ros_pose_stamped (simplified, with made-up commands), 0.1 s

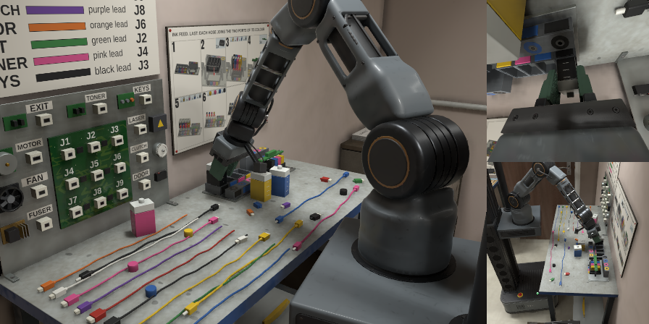R 533 -266 916, 45 -8 -89, 17 99 -1, 30. Base. Camera 4 690 1301, 42 -85 -32, -90 -44 0
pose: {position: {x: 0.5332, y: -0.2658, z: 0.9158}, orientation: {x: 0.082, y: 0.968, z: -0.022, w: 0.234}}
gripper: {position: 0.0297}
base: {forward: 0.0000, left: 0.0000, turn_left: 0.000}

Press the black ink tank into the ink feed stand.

pose: {position: {x: 0.5328, y: -0.2650, z: 0.9086}, orientation: {x: 0.078, y: 0.969, z: -0.018, w: 0.233}}
gripper: {position: 0.0010}
